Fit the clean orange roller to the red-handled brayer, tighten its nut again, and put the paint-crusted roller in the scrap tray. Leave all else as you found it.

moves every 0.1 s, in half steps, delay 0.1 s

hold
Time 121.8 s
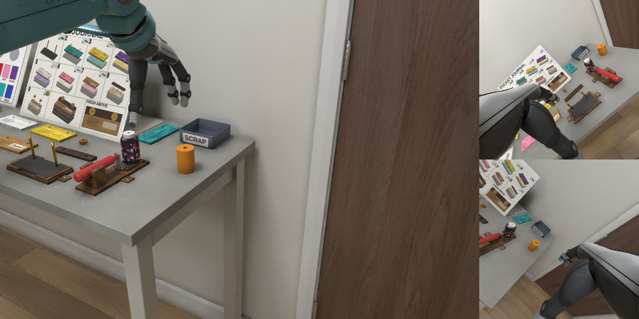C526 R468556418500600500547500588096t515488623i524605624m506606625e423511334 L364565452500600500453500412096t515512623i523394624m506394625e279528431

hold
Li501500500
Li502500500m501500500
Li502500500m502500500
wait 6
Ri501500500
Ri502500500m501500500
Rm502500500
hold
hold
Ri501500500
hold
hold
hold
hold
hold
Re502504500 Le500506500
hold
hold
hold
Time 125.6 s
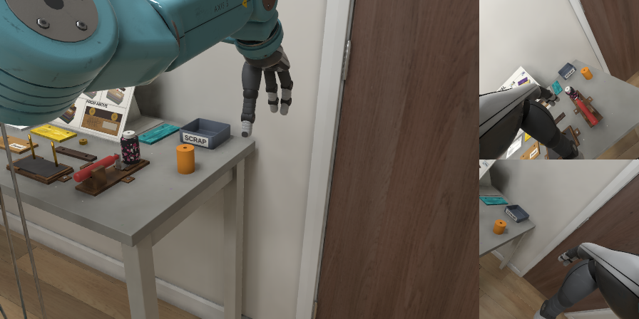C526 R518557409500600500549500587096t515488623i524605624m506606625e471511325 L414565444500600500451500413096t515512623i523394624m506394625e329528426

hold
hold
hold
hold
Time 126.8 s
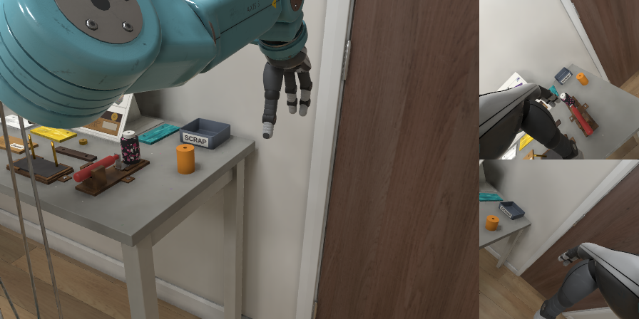C526 R519556409500600500549500587096t515488623i524605624m506606625e473511325 L416566444502600500444501417092t515508624i523402625m506399625e328528427

L500518508502534491500t500494500m500505500
L502518508502536491500t500495500i500503500m500505500
L502520508502536491500t500498500i500501500m500501500
L502520510502536489500t500491501i500505500m500504500
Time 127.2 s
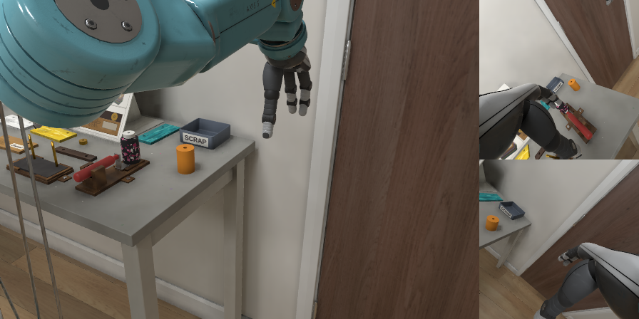C526 R519556409500600500549500587096t515488623i524605624m506606625e473511325 L417570446508600500427506432082t515501624i524406625m506404625e321526435

L502520510502536489500t500497500i500502500m500502500
L500520508500536490500t500495500i500502500m500503500
L500520508500536492500t500483500i499508501m500509500
L502520510502536491500t500498500i500504500m500505500
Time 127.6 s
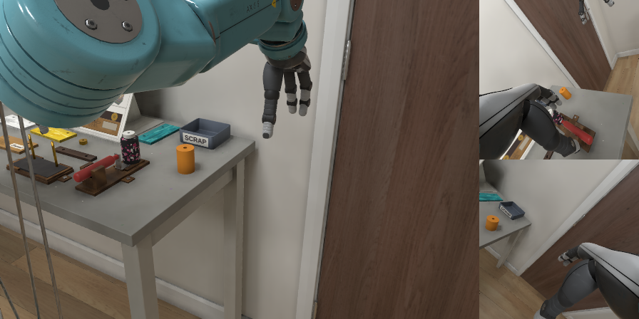C526 R519556409500600500549500587096t515488623i524605624m506606625e473511325 L417574448514599498413512453073t516495625i524409625m506407625e316521445

L502520510502536489500t499500500i500501500m500501500
L502520508500536490500t500497499i500503499m500503499
L502520508500536490500t500501500i500501500m500503500
L502520510502536491500t500497500i500502500m500504500
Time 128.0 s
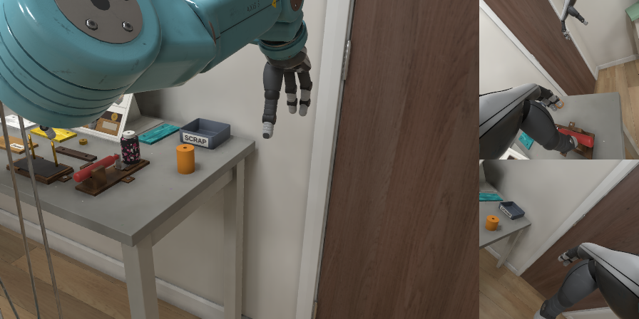C526 R519556409500600500549500587096t515488623i524605624m506606625e473511325 L418578449520598495404519477060t515489625i523414625m506413625e315516455

L502520510502536491500t501487499i500508500m500508500
L502520510500536492500t500499500i500504500m500504500
L502520508500536490500t500494499i500504500m500504500
L502518510500536490500t499505500
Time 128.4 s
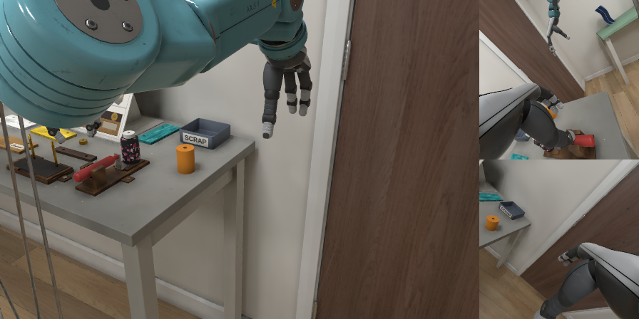C526 R519556409500600500549500587096t515488623i524605624m506606625e473511325 L419583451526596490404526506049t515484624i524419626m506419625e322507469

L502518510500534492500
L503516512503532493500t500503500
L501514506501526496500
L499510504500518498500
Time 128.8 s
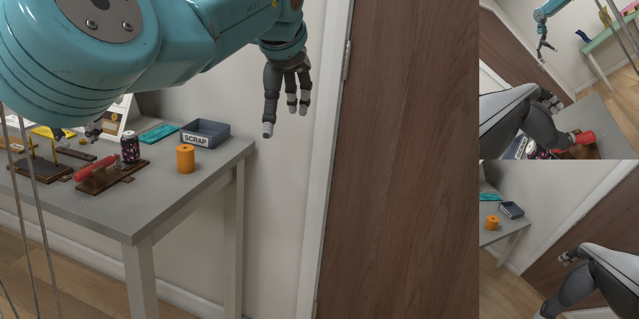C526 R519556409500600500549500587096t515488623i524605624m506606625e473511325 L420586453528595485409532528051t515486624i524420626m506420625e336497478

hold
L500500498500502500500
hold
hold
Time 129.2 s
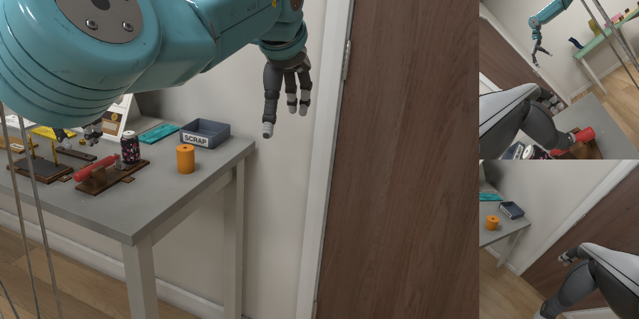C526 R519556409500600500549500587096t515488623i524605624m506606625e473511325 L419587453528595484410532531050t515486624i524420626m506420625e339496479

hold
hold
R495502507500500502500
R486506518501500504500
R476512530504500507500e504506516
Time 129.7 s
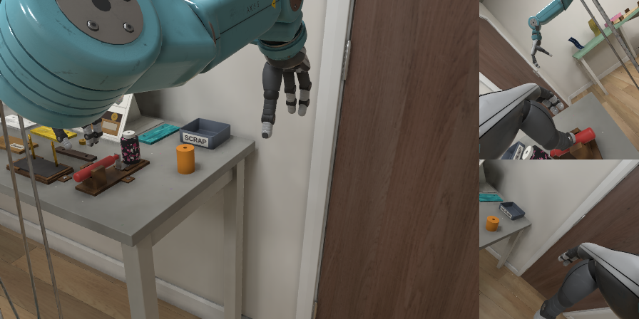C526 R517557411498600501549500587096t515488623i524605624m506606625e473512326 L419587453528595484410532531050t515486624i524420626m506420625e339496479

R467516542504500509500e507506521
R457518555505500513500e507510531
R447520563504500516500e507514539
R436520572504500516500e508514545
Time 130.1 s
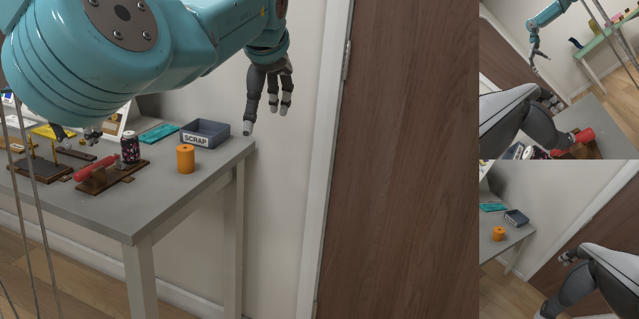C526 R509561421490599503549502587096t515488623i524605624m506606625e474514332 L419587453528595484410532531050t515486624i524420626m506420625e339496479

R426520580504498518500e510512551
R417518586504498518500e511510557 L500500502
R411516588504496516500e512508563
R407514587502496516500e513504567
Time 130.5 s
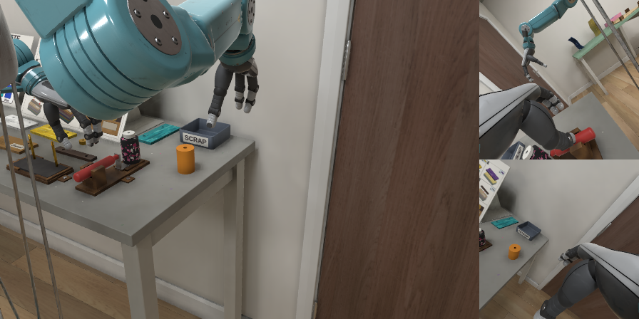C526 R492564439478597505547506588096t515488623i524605624m506606625e477516344 L419587453528595484410532531050t515486624i524420626m506420625e339496479

R402512584501494514500e514500571
R403510577498494511500e514496573
R405508569497494507500e514492573
R410508563497494505500e514486573
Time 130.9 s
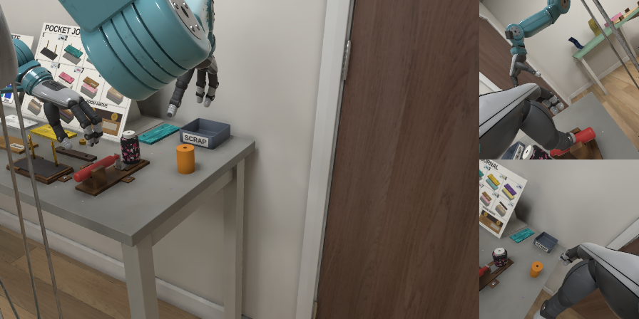C526 R469567458470595502542511590096t515488623i524605624m506606625e480516359 L419587453528595484410532531050t515486624i524420626m506420625e339496479

R418510555498494500500e514482573
R430512545497496497500e516476570
R440512536496496493500e515472568
R456514531498496490500e515468564
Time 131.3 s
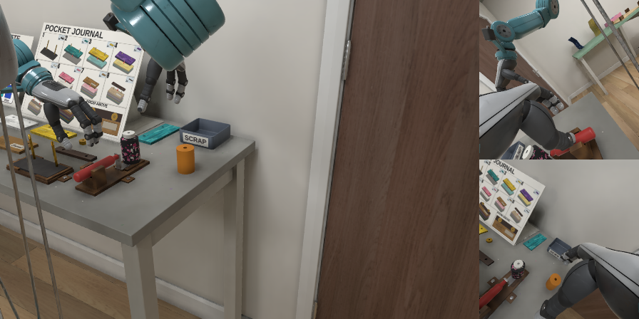C526 R456569467474596499540512591096t515488623i524605624m506606625e483511374 L419587453528595484410532531050t515486624i524420626m506420625e339496479

R471514525497496486500e514466560
R486514520499498486500e512464555
R498514517500500484500e511464551
R507512515500500484500e510464545
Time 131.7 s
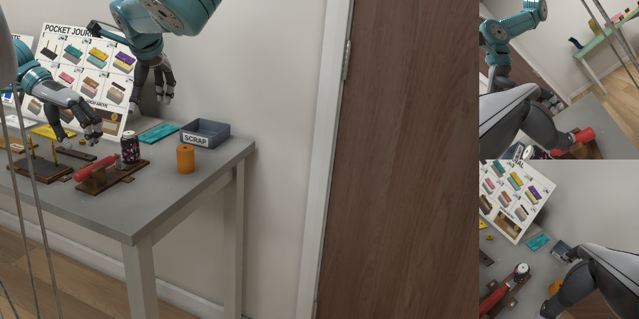C526 R454573471485599498540508591096t515488623i524605624m506606625e486504386 L419587453528595484410532531050t515486624i524420626m506420625e339496479

R515510513500500484500e509466539
R521506512501500485500e508468533
R525504509503502485500e506470527
R524504507503502487500e505474523
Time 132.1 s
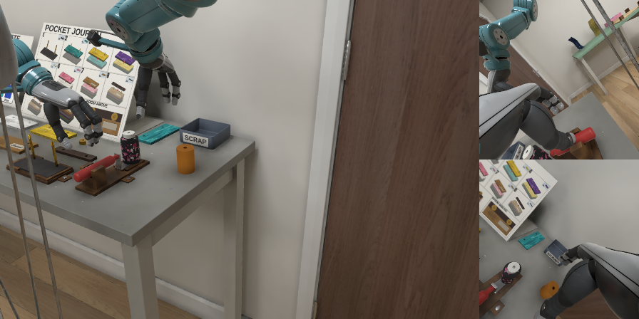C526 R459574473496600499541502591096t515488623i524605624m506606625e488497393 L419587453528595484410532531050t515486624i524420626m506420625e339496479

R522502505502500489500e504480518
R515500505501500494500e503486512
R509500504e502492508
R504500501500500498500
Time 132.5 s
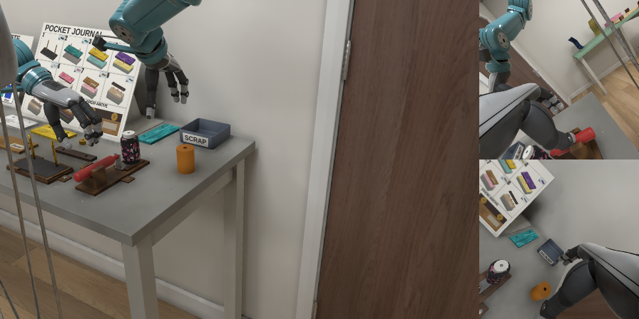C526 R462574474500600500541500591096t515488623i524605624m506606625e488494396 L419587453528595484410532531050t515486624i524420626m506420625e339496479

hold
hold
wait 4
Re504506499 Le493506504
Re508510498 Le489508507
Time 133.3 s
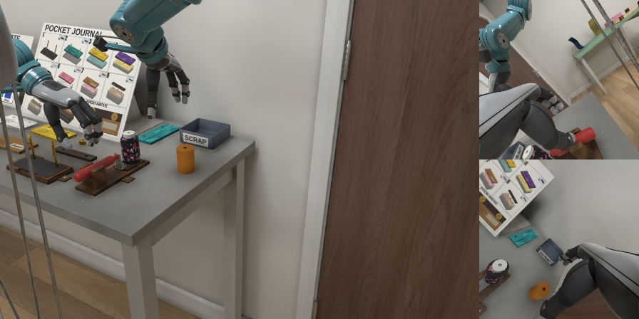C526 R462574474500600500541500591096t515488623i524605624m506606625e489494396 L419587453528595484410532531050t515486624i524420626m506420625e338496479

Re508510500 L500498500e490508509
Re508508500 Le492506510
Re510510500 Le490510510
Re510514500 Le490512510
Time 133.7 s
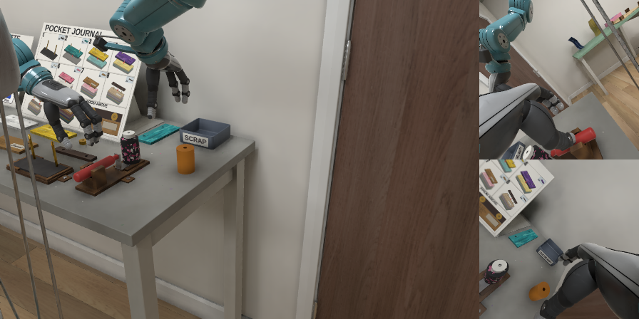C526 R462574474500600500541500591096t515488623i524605624m506606625e490496396 L419587453528595484410532531050t515486624i524420626m506420625e336498481

R500498500e512514499 Le489512513
Re513516501 Le489512513
Re513518501 Le489514513
Re513518501 Le487516513
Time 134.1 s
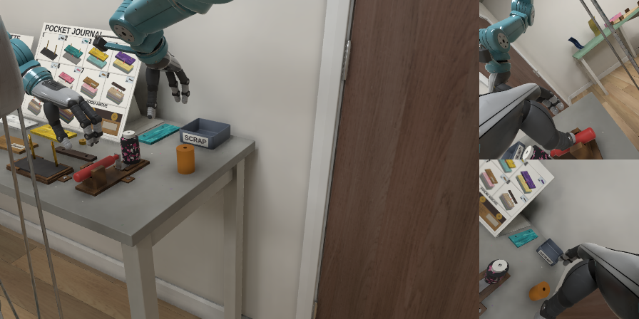C526 R462574474500600500541500591096t515488623i524605624m506606625e493500396 L419587453528595484410532531050t515486624i524420626m506420625e334501483

Re515520501 Le487516515
Re515522501 Le487518515
R500498500e515522503 L500498500e487518515
Re515524503 Le487518515
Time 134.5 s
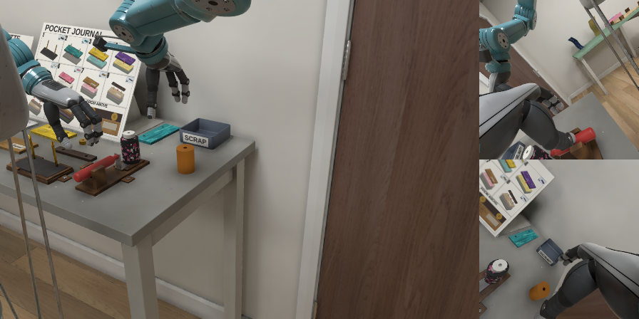C526 R462574474500600500541500591096t515488623i524605624m506606625e496504396 L419586453528595484410532531050t515486624i524420626m506420625e331505486

Re515524503 Le489520515
Re513524503 Le489520515
Re513524503 Le491520514
Re512524506 Le491520514
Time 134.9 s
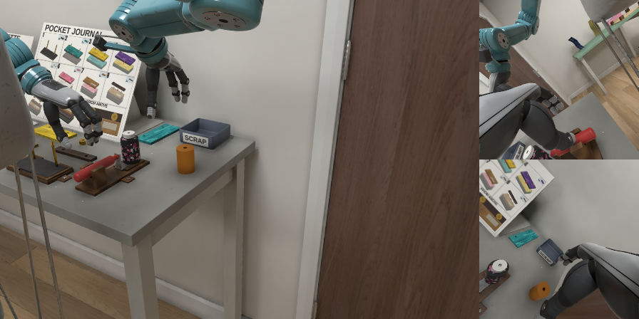C526 R462574474500600500541500591096t515488623i524605624m506606625e499509397 L419586453528595484410532531050t515486624i524420626m506420625e328509490

Re512524506 Le491520514
Re512526506 Le493520514
Re512526506 Le493520514
Re512526508 Le493520514
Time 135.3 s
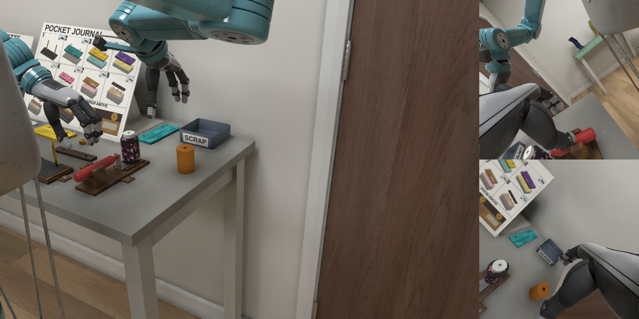C526 R462574474500600500541500591096t515488623i524605624m506606625e502515398 L419586453528595484410532531050t515486624i524420626m506420625e327513492

Re512526508 Le493520514
Re512526508 Le495520513
Re510526508 L502500500e495520513
Re510524510 Le495518513
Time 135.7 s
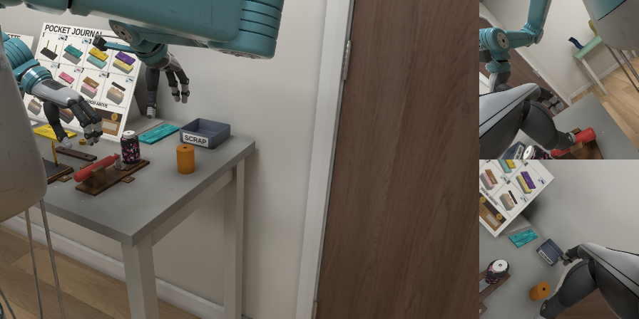C526 R462574474500600500541500591096t515488623i524605624m506606625e504520399 L419586453528595484410532531050t515486624i524420626m506420625e325518495

Re510524510 Le495518513
Re509526510 Le497518513
Re509524510 Le497518513
Re509524512 Le497518513
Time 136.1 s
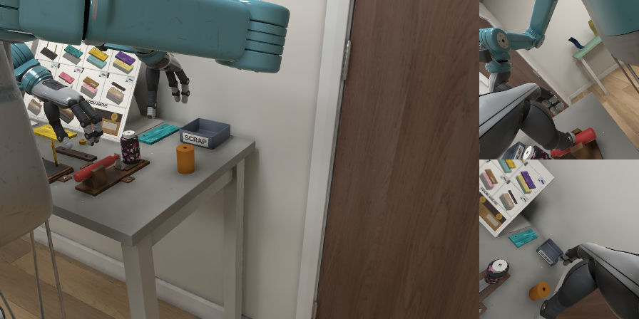C526 R462574474500600500541500591096t515488623i524605624m506606625e506525401 L419586453528595484410532531050t515486624i524420626m506420625e324522498

Re509526512 Le497520513
Re509526512 Le497520513
R500502500e509524512 Le499518513
Re507522513 Le499516513
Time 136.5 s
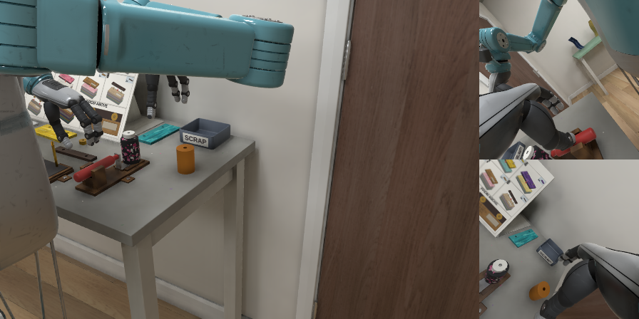C526 R462574474500600500541500591096t515488623i524605624m506606625e508531404 L419586453528595484410532531050t515486624i524420626m506420625e324526500

Re507520513 L500502500e500514510
Re505516511 Le500512508
Re504514509 Le499510506
Re504512507 Le499510506
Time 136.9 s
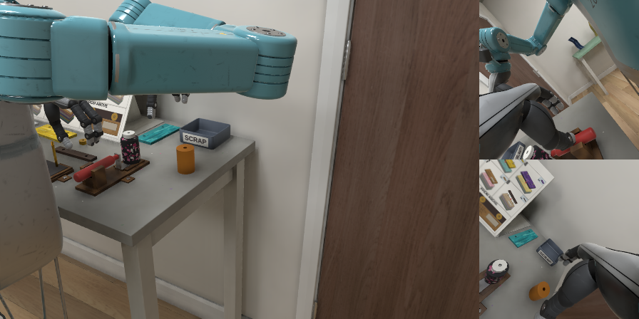C526 R462574474500600500541500591096t515488623i524605624m506606625e509534406 L419586453528595484410532531050t515486624i524420626m506420625e324528502

Re504512507 Le499510506
hold
R500502502e501508506 L500502500e501506504
Re501508504 Le501504504
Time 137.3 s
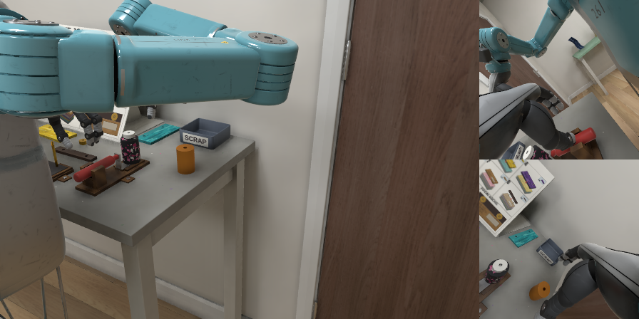C526 R462574474500600500541500591096t515488623i524605624m506606625e510536407 L419586453528595484410532531050t515486624i524420626m506420625e324530503

R500504500
hold
hold
hold
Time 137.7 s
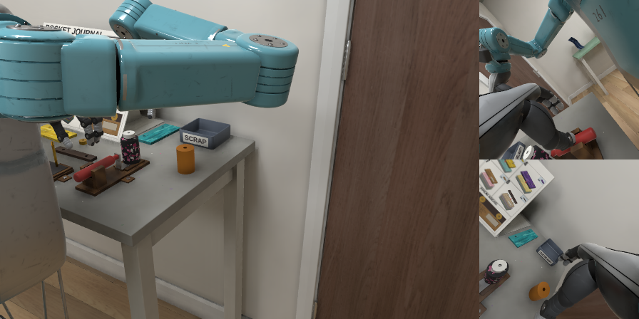C526 R462574474500600500541500591096t515488623i524605624m506606625e510537407 L419587453528595484410532531050t515486624i524420626m506420625e324530503

hold
hold
R492502502500508500500t500501500i500497501m500499500 L496510499501504496500
R485502505500516500500t500506501i500492501m500493500 L489520496501510494500
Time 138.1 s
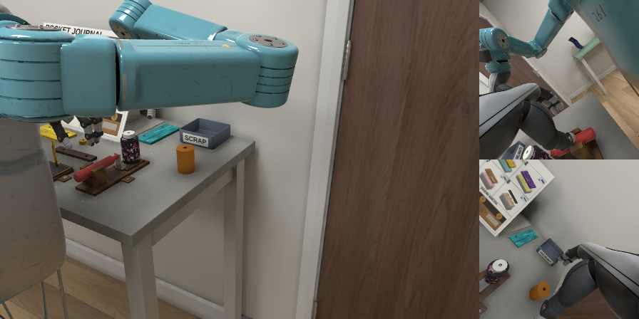C526 R462574474500600500543500590096t515488623i524605625m506606625e509537408 L419587453529594484411533532050t515486624i524420626m506420625e323531503

R474506510500524500500t500509501m500488500 L483532496502516489500
R466508512500532500500t500510501i500493500m500488500e461490556 L480538494504520489500
R458510514500538500500i500496500m500490500e455472564 L482534494502518491500
R456508514500540500500t500507500i500493500e449460563 L487524497501514494500
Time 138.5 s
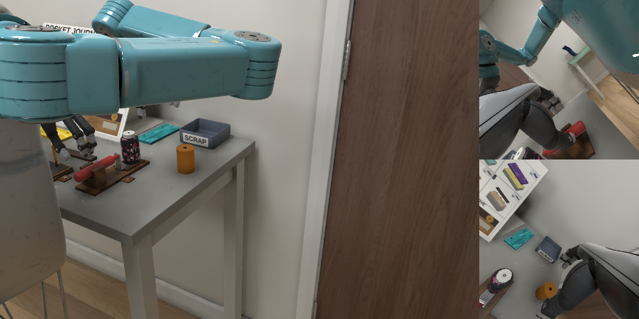C526 R454576477500600500564500576078t515500624i524594625m506591625e502535419 L415595452534592481419539544050t515486624i524420626m506420625e322531503

R458508514500540500500t500510500i500490500m500495500e442458560 L494512499501508496500
R458508514500540500500t500507500i500489500m501493500e441458554
R458508514500540500500t500509500i500495500m501495500e434460552
R458506514500540500500i500495500m500494500e433462546 L500500500
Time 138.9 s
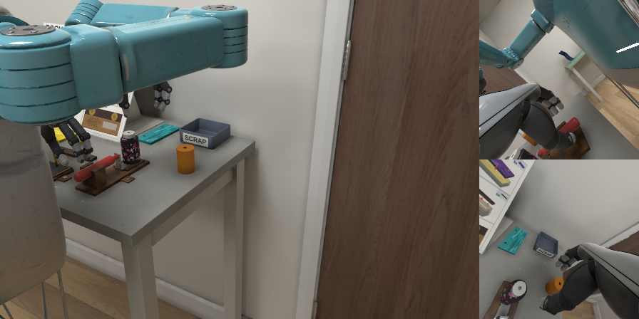C526 R446578480500600500582500558061t515508624i524584625m507585625e490526431 L415596452534592481420539546050t515486624i524420626m506420625e323530503

R458508514502538500500t500509500i500495500m500495500e433470540
R462508513502536500500t500503500m500495500e438478533
R472506511500528500500t500503500i500495500m500495500e452484523
R481504506500518500500t500503500i500495500m500495500e465490516
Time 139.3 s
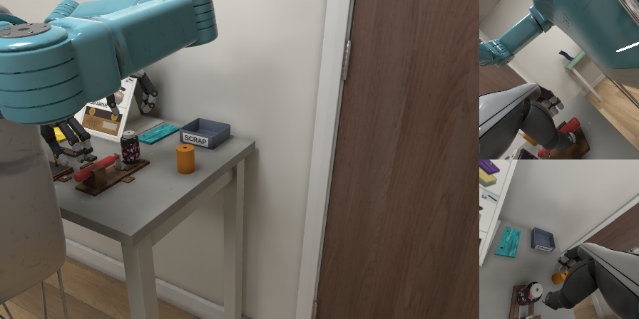C526 R438579482500600500594500535049t515515625i524579626m507579625e477521438 L415596452534592481420539546050t515486624i524420626m506420625e323530503

R490502502500510500500t500504500m500495500e481496508
Rt500499500i500499500m500499500e496496501
Rt500507499i500496499m500496499
R500500500t500502500i500499500m500499500
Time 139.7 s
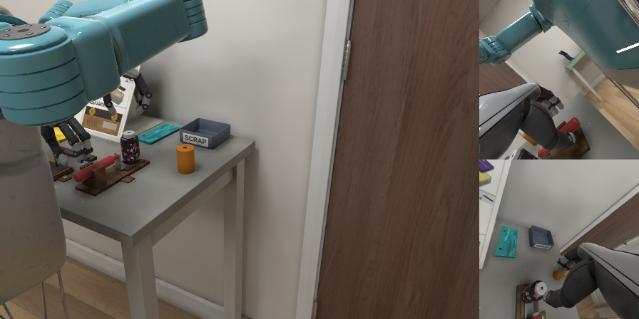C526 R437579482500600500595500531042t515518624i524575625m507575625e475520439 L415596452534592481420539546050t515486624i524420626m506420625e323530503

Rt500505499i500497499m500497499
Rt500499500i500501500m500501500
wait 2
R500520500e498498500 L503510497t500498500i500501500
R500540498t500501500i500498500m500498500e498498500 L507520494t500492500i500504500m500503500
